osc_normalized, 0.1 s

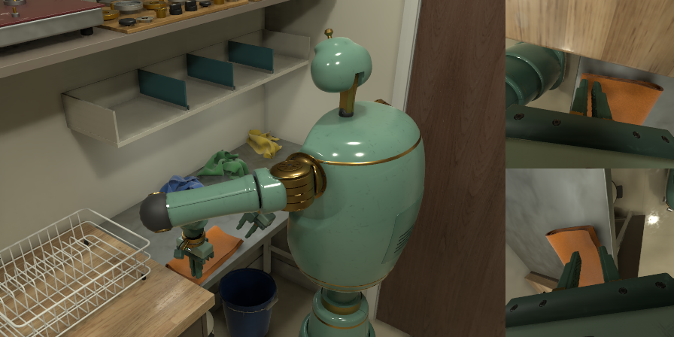R 352 38 939, 46 14 -88, -88 0 -47, 30. L 367 256 896, 0 0 -100, 100 0 0, 8. Base. Camera -517 1103 1919, 54 -69 -48, -79 -61 -1

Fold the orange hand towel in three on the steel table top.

[0.000, 0.000, 0.000, 0.000, 0.000, 0.000, 0.46, -0.002, 0.001, -0.014, -0.001, 0.004, 0.000, 0.80, 0.000, 0.000, 0.000]
